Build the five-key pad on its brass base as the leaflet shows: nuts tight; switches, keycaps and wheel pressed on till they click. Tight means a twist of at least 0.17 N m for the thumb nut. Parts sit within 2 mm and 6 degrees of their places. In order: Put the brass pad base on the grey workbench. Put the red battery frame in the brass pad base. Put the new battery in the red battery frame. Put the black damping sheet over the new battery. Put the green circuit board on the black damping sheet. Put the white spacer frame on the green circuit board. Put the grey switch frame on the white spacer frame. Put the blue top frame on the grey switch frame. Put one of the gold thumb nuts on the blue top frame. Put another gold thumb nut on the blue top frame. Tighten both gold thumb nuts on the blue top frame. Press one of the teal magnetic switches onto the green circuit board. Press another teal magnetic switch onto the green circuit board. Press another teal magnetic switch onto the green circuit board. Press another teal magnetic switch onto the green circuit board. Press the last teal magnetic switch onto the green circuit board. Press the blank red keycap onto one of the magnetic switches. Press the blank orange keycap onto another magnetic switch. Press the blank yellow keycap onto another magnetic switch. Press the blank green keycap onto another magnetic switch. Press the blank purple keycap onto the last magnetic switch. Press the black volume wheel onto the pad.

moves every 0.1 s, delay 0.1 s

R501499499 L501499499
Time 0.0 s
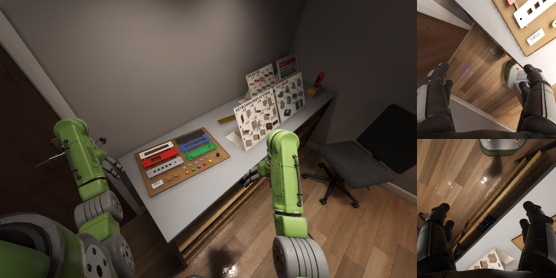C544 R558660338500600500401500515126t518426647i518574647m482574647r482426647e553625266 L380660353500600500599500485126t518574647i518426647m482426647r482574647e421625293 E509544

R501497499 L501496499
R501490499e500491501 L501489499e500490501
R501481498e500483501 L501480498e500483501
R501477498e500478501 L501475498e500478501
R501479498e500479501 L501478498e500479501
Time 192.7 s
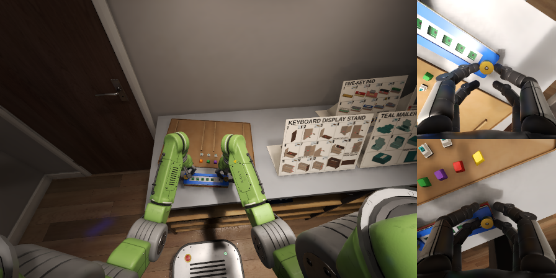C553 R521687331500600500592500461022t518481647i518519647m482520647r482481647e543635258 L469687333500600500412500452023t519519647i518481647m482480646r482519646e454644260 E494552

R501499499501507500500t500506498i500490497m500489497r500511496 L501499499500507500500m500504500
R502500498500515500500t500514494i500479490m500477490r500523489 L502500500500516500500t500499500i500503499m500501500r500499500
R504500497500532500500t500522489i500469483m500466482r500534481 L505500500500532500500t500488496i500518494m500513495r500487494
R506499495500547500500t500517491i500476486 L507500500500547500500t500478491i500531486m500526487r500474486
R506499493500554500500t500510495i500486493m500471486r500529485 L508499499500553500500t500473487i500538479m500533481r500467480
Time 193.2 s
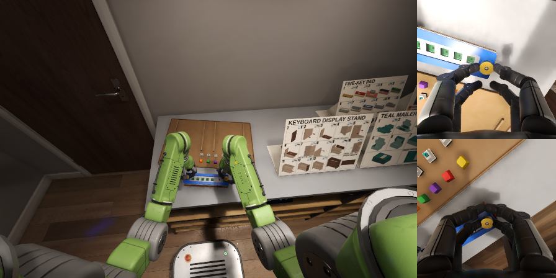C553 R523687330500600500572500431000t518493642i518503640m482517646r482484646e544636257 L471687334500600500401500487019t519517646i518482646m482488644r482510644e454644261 E494552

R505499493500555500500t500508496i500489494m500474487r500527486 L508499498500555500500t500475487m500524485r500477486
R503499492500555500500t500507497i500490496m500475489r500526488 L508499496501555500500t500476488i500537480m500522487r500478488
R502499491500556500500t500506497i500491496m500477489r500524489 L507499494501555500500t500477489i500535482m500520489r500480489
R500499491500556500500t500506497i500492496m500478490 L505499493500555500500t500478490i500534483m500519490r500481490
R498499491499555499500t500505497i500493496r500523489 L504499492500555500500t499479490i500532483m500518490r500483490
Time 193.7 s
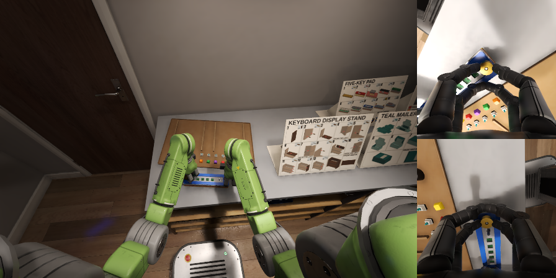C553 R524687326499600501478500402000t518492643i518503641m482517646r482483646e545640253 L475687332500600500438500578017t519516646i518483646m482494642r482504641e455641259 E494552

R496499491499555500500t500504498i500494497m500480491r500522490 L502499491500555500500t499480491i500531485m500517491r500484491
R496499492500552500500 L501499490500556500500t500481491i500530485m500516491r500485492
R497499495500533500500r500521491 L499499490500556500500t500482492i500529486m500515492r500486493
R499499497t500506498i500493498m500479492r500522491 L497499491500555500500i500526488m500513494r500488494
Ri500494498m500480492r500521491 L495499492500555500500t500484493i500524489m500512494r500489494
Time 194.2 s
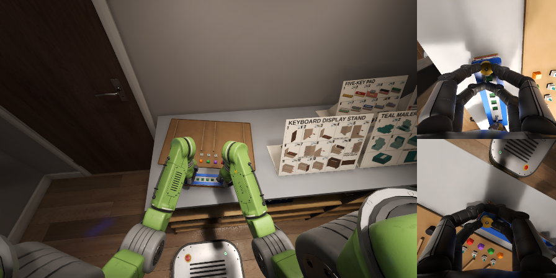C553 R522687323500600500414500448000t518492643i518503641m482516645r482485645e545644252 L476687328500600500536500593015t519515646i518484646m482494642r482504642e455638255 E494552

L495500493500551500500t500484494i500523490m500512495r500489495
Rt500493503i500512505m500498501r500501501 L496500495500532500500t500485494m500511495r500490496
Lt500485494i500522491m500510495r500491496
Rm500497500 L499500499500502500500t500486494i500520492m500508496r500493497
Ri500505502m500495499 Lt500487495i500518493m500506497r500495497
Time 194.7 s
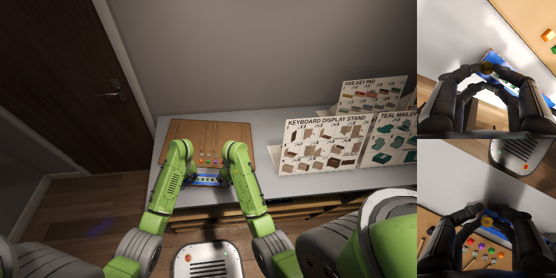C553 R522687324500600500414500448009t518486646i518512646m482518647r482483648e545644252 L474687326500600500582500557017t519517647i518484646m482493643r482505643e453636252 E494552

Rm500494499r500504499 Lt500488495i500516494m500505498r500496498
Rt500497500i500504500m500497499r500501499 L500500499t500491497i500512496m500504499r500497499
Rt500491500i500509500m500504499r500495498 Lt500497499i500504499m500501500r500499500
R501501498r500494498 L500500499500498500500t500501500i500499500m500500499r500499500
R502500499500493500500m500505499r500494499 L501500500500492500500t500501500i500499500m500499500r500501500
R502498500500482500500 L502500501500483500500t500501500i500498500m500498500r500502500
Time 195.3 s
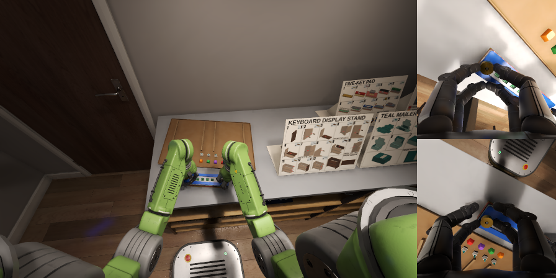C553 R522687323500600500414500448027t518478646i518521647m482520647r482480646e545644252 L474687326500600500582500557020t519518647i518483647m482492644r482506643e453636252 E494552

R503497503500467500500r500499501 L503500503500467500500t500502500i500497500m500497500r500503500
R504496505500453500500 L504500505500453500500t500506500i500494500m500492501r500508501
R504497506500446500500 L504500506500446500500t500506499i500493500m500489502r500513502
R503499507500446500500 L502500507500445500500t500506500i500493500m500489503r500513503
R501499508501445500500 L500499508500445500500t500503500m500492502r500510502
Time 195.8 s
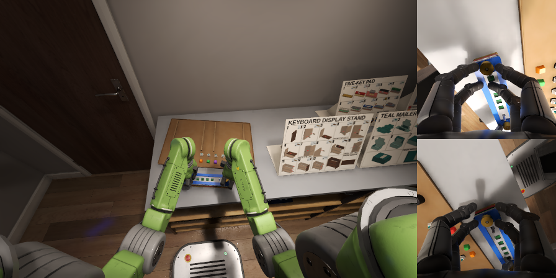C553 R524686326500600500466500406031t518476646i518524647m482523646r482476647e544641254 L476687328500600500528500596029t519523647i518478646m482486644r482513644e454639255 E494552

R499499507501445500500 L498499508500445500500t500499500i500496500m500495501
R497500506501446500500 L497499507500445500500t500498500i500499500r500503501
R496500506501446500500 L496499506500445500500i500502500
R495501505500445500500 L494500505501445500500i500503500
R494503504500449500500e498491505 L493500503501446500500t500499500i500503500
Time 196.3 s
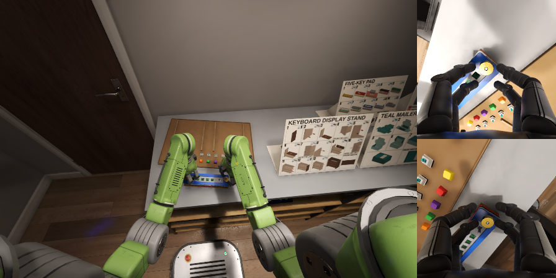C553 R523686330500600500563500422031t518476646i518524647m482523646r482477647e544637257 L475687332500600499432500573035t519524647i518473646m482477646r482523646e455641260 E494552

R496502502501469500500e499492502 L492499502500446500500
R498500500501489500500e500498500 L492499501500445500500e498502502
L492500499500445500500e498501498
L492500497500449500500e498502497
Re500500500 L495499497500468500500e499504499
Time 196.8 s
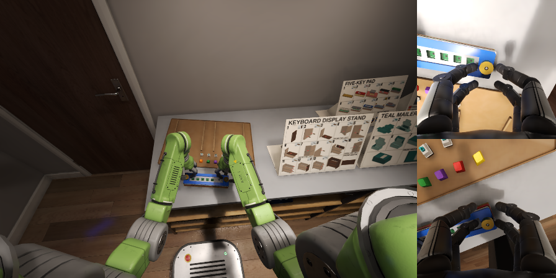C553 R521687331500600500592500461031t518476646i518524647m482523646r482477647e543634258 L471687334500600500402500479031t519523646i518476646m482477646r482523647e454643261 E494552

L499499498500489500500
hold
hold
hold
Rt500502500i500497500m500498500r500503500 Lt500497500i500502500m500502500r500497500
R501499498t500504500i500495500m500496500r500505500 L500499500t500495500i500504500m500504500r500495500
